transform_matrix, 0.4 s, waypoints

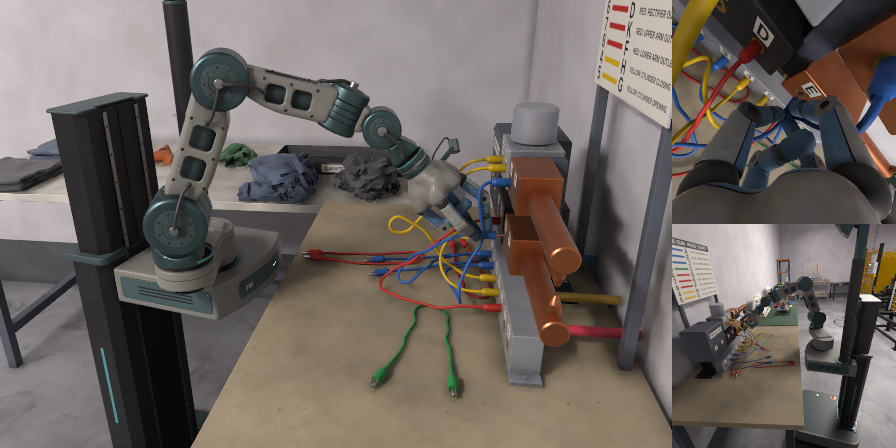R 625 54 173, 64 17 -75, 25 -97 0, 3, tips 0 -12 158, 23 0 159, 0 10 157, 23 0 98. Base. Camera 758 -962 601, -35 86 -38, 93 36 -2
matrix: 0.725 0.251 0.642 0.625 0.185 -0.968 0.170 0.054 0.664 -0.004 -0.748 0.173; gripper: 0.003; thumb: 0.000 -0.012 0.158; index: 0.023 0.000 0.159; middle: 0.000 0.010 0.157; ring: 0.023 0.000 0.098
base: 0.000 0.000 0.000

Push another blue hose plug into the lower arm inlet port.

matrix: 0.727 0.252 0.638 0.631 0.185 -0.968 0.171 0.055 0.661 -0.006 -0.751 0.171; gripper: 0.000; thumb: 0.000 0.002 0.151; middle: 0.000 -0.001 0.151; ring: 0.023 0.000 0.099
